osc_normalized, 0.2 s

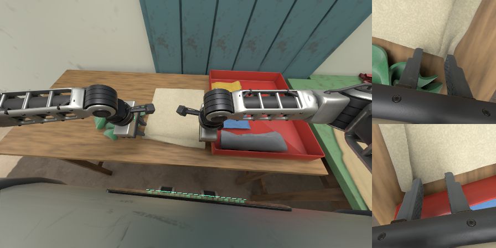R 340 -38 850, 20 5 -98, 98 2 21, 31. L 333 197 849, 22 -10 -97, -98 -4 -21, 32. Base. Head 5 58. Camera 109 6 1269, 53 5 -85, 9 -100 0

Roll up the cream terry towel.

[-0.142, 0.018, 0.018, 0.018, -0.041, 0.000, 0.49, -0.041, -0.035, 0.050, -0.002, 0.013, 0.000, 0.48, 0.000, 0.000, 0.000, 0.000, 0.000]
